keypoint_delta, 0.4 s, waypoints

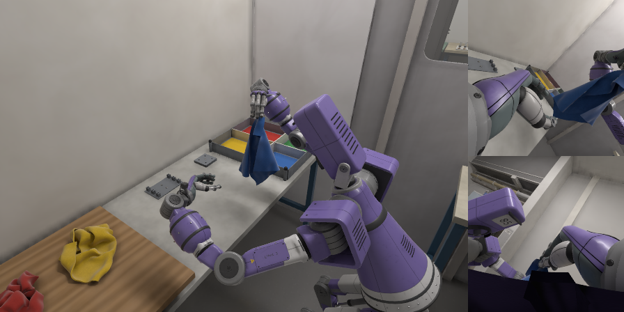R 93 464 1058, -11 62 -78, -8 -78 -62, 0, tips 18 40 126, 21 54 127, 4 46 125, -12 47 122. L -93 689 927, 90 22 38, 39 0 -92, 51, tips 15 -14 124, 21 -80 125, 4 -80 125, -12 -80 121. Base. Camera 1760, -1 52 85, 100 2 0

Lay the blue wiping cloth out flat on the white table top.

R500500500t499524491i499483494m500496498r500500500 L528494525499492489515493476t499496500i500503500m500502500r500502500 B500500500
